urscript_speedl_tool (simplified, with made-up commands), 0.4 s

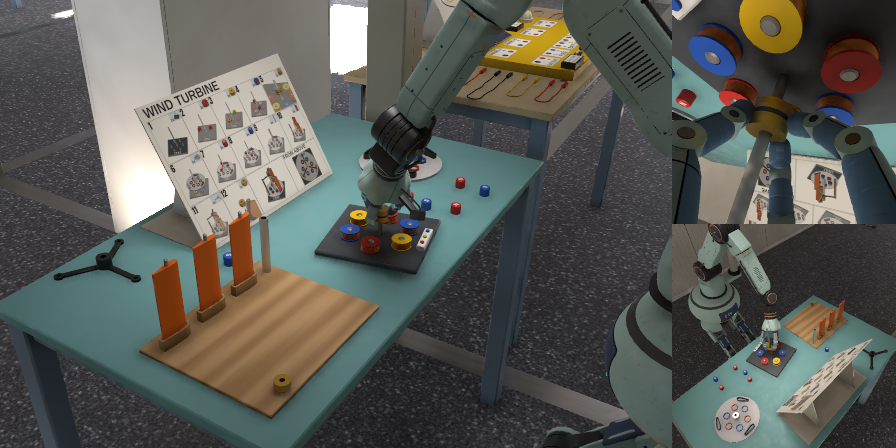R 72 639 1153, -12 84 53, -98 -3 -18, 25, tips 0 -34 151, 11 4 147, -14 4 149. Base. Camera 713, 0 50 86, 100 0 0

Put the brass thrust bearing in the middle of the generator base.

speedl(in_tool([0.010, 0.001, 0.022, 0.17, 0.00, 0.27]), a=5)
rq_move(239)
set_thumb([0.000, 0.000, 0.000])
set_index([0.000, 0.000, 0.000])
set_middle([0.000, 0.000, 0.000])
set_base([0.000, 0.000, 0.000])
